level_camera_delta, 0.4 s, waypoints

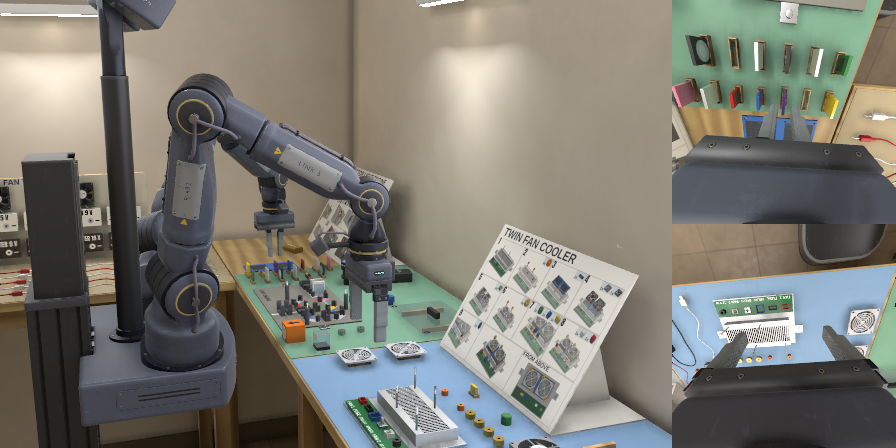R 53 444 1226, 0 100 0, -31 0 95, 110. L -181 537 2094, 1 100 -1, -95 0 -31, 18. Base. Camera 605, 0 21 98, 100 0 0

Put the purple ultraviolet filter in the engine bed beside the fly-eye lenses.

R500500500 L501535500501501501500 B500500500
